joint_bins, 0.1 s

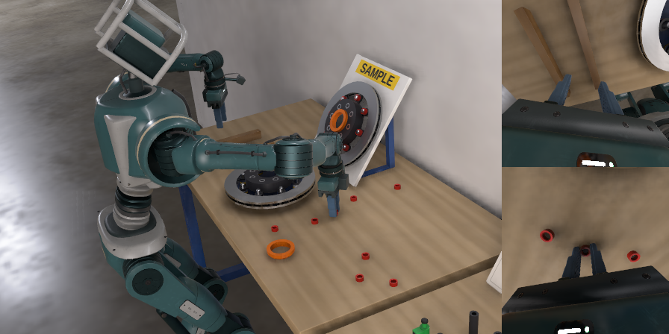R joints 96 50 -114 101 -90 70 96, 460 -247 14, 1 0 -100, 71 70 1, 19. L joints 91 72 -82 132 -83 97 -151, 328 268 148, 1 0 -100, -52 -85 0, 52. Torso joints 377. Base. Camera -235 -1625 968, 29 84 -45, 92 -38 -13

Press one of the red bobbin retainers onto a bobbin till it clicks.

129 128 129 129 129 130 128 28 128 128 128 128 128 128 128 120 128 128 128 128
